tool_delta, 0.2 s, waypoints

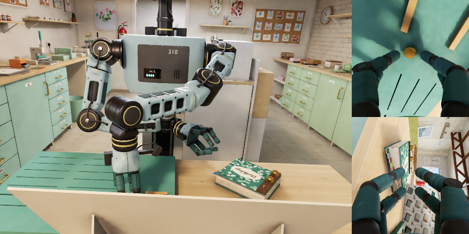R 144 371 760, 73 12 -67, 10 -99 -7, 14, tips 19 -15 131, 19 15 131, -19 15 131, -19 -15 131. L -110 396 517, 0 100 0, 33 0 -94, 30, tips 19 23 131, 19 -24 131, -19 -56 131, -19 56 131. Base. Camera 441, 1 33 94, 100 -4 0

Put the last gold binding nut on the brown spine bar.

R500500500500500500499t500501500i500500500m500499500r500500500 L502499500500500500501i500500500m500500500r500500500 B500500500
